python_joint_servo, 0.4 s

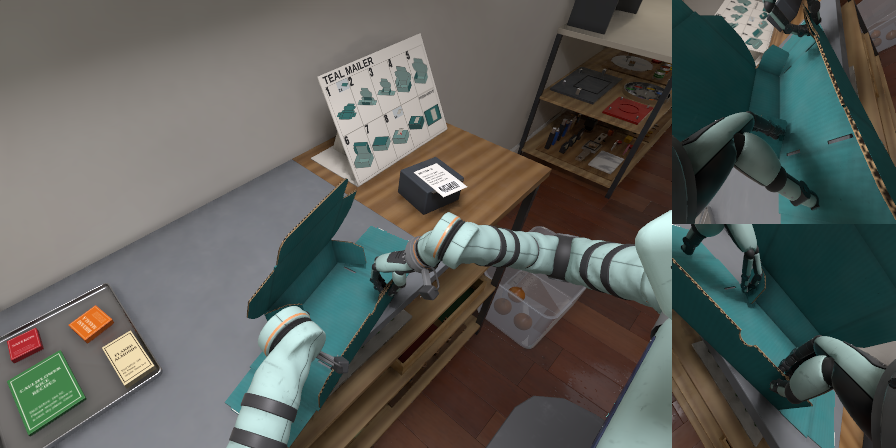R joints 44 35 -35 120 68 -115 83, 475 -105 905, -2 -1 -100, 97 25 -2, 3, tips 13 32 103, 17 49 104, 3 47 104. L joints 50 41 -42 108 68 -86 37, 517 96 885, 12 12 -99, -70 72 0, 81, tips 13 10 103, 18 -86 105, 4 -89 105. Torso joints 235. Base. Camera 170 332 1575, 52 -51 -68, -70 -72 0
right.servo_j([0.774, 0.616, -0.609, 2.099, 1.185, -2.006, 1.442])
right.gripper.move(0.003)
right.move_thumb(0.013, 0.032, 0.103)
right.move_index(0.017, 0.049, 0.104)
right.move_middle(0.003, 0.047, 0.104)
left.servo_j([0.880, 0.711, -0.726, 1.890, 1.195, -1.499, 0.648])
left.gripper.move(0.081)
left.move_thumb(0.013, 0.010, 0.103)
left.move_index(0.018, -0.086, 0.105)
left.move_middle(0.004, -0.089, 0.105)
torso.move(0.235)
base.move(0.000, 0.000, 0.000)

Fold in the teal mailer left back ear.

right.servo_j([0.768, 0.614, -0.613, 2.093, 1.175, -1.996, 1.435])
right.gripper.move(0.000)
right.move_thumb(0.014, 0.056, 0.092)
right.move_index(0.017, 0.039, 0.100)
right.move_middle(0.004, 0.034, 0.098)
left.servo_j([0.979, 0.647, -0.755, 1.767, 1.284, -1.473, 0.475])
left.move_index(0.018, -0.089, 0.104)
left.move_middle(0.003, -0.091, 0.105)
